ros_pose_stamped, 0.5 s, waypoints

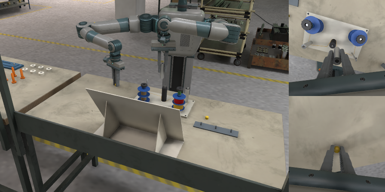R 405 -371 15, 0 0 -100, -57 -82 0, 17. L 550 -56 208, 0 1 -100, 21 -98 -1, 21. Base. Camera 1898 99 787, -86 -16 -48, -20 98 2
right_pose: {position: {x: 0.4050, y: -0.3712, z: 0.0149}, orientation: {x: -0.954, y: 0.298, z: 0.002, w: 0.000}}
right_gripper: {position: 0.0171}
left_pose: {position: {x: 0.5495, y: -0.0559, z: 0.2077}, orientation: {x: -0.995, y: -0.103, z: -0.001, w: 0.003}}
left_gripper: {position: 0.0211}
base: {forward: 0.0000, left: 0.0000, turn_left: 0.000}

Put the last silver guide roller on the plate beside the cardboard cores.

right_pose: {position: {x: 0.4048, y: -0.3713, z: 0.0148}, orientation: {x: -0.954, y: 0.298, z: 0.002, w: 0.000}}
right_gripper: {position: 0.0097}
left_pose: {position: {x: 0.4870, y: -0.1471, z: 0.1780}, orientation: {x: -0.995, y: -0.101, z: 0.001, w: 0.001}}
left_gripper: {position: 0.0113}
base: {forward: 0.0004, left: -0.0005, turn_left: 0.000}
